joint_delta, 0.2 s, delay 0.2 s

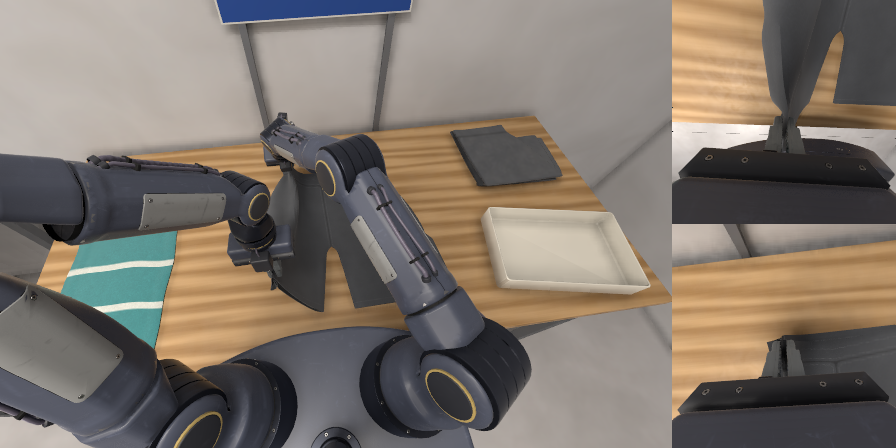R joints -26 83 -12 41 -25 42 39, 711 49 79, 44 -1 -90, -1 -100 0, 8. L joints -32 22 -6 126 -14 47 38, 301 83 203, -10 -6 -99, 0 -100 6, 5. Torso joints 579. Base. Head -8 58. Camera 42 -9 779, 52 -7 -85, -14 -99 0

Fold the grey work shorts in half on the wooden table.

R501485500517500497497496 L482502524470531520512502 B500500500
